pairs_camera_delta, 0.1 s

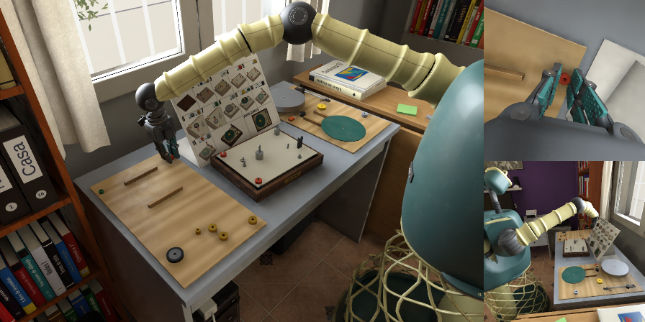R -250 -24 1190, 11 72 68, 68 -55 48, 21. Base. Camera 734, -1 -79 -61

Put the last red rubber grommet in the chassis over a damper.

position x=+0 y=+0 z=+0 grip=-21 | base forward=+0 left=+0 turn_left=+0.0
